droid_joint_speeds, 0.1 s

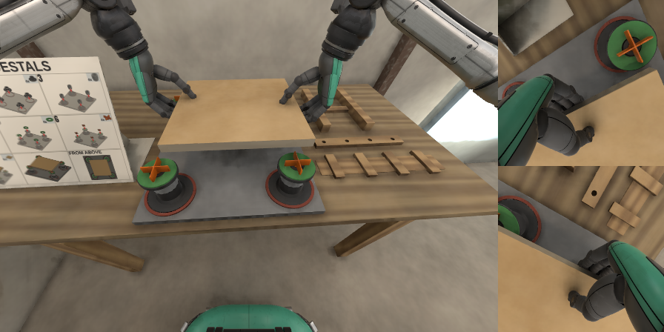R joints 103 39 -65 87 92 -99 144, 604 -97 151, 9 77 -63, -3 -63 -78, 21, tips 16 30 122, 22 68 126, 4 64 127, -12 67 122, -27 78 109. L joints 111 46 -78 82 99 -93 140, 631 159 148, 17 -77 -62, 10 -61 79, 20, tips 16 -28 123, 21 -65 126, 5 -62 127, -12 -64 122, -28 -75 109. Torso joints 121. Base. Head 0 32. Camera 222 0 368, 65 0 -76, 0 -100 0

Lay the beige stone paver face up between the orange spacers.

[-0.01, -0.05, -0.02, 0.02, -0.06, 0.04, 0.06, 0.94, 0.000, 0.000, 0.000, 0.000, 0.000, 0.000, 0.000, 0.000, 0.000, 0.000, 0.000, 0.000, 0.000, 0.000, 0.000, -0.02, 0.09, 0.00, 0.07, -0.04, 0.03, -0.03, 0.95, 0.000, 0.000, 0.000, 0.000, 0.000, 0.000, 0.000, 0.000, 0.000, 0.000, 0.000, 0.000, 0.000, 0.000, 0.000, 0.000, 0.000, 0.000, 0.00, 0.00, 0.00]
